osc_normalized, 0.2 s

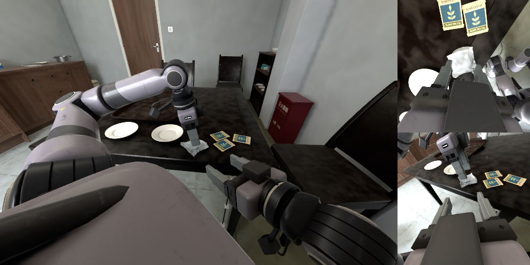R 301 213 831, 14 94 -31, 99 -14 0, 63. L 338 384 810, 22 -4 -98, -46 -88 -7, 54. Camera 113 70 1079, 52 66 -55, 79 -62 0

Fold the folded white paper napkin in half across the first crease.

[0.000, 0.000, 0.000, 0.000, 0.000, 0.000, -0.33, -0.017, -0.008, 0.008, -0.040, -0.093, 0.205, -0.33]
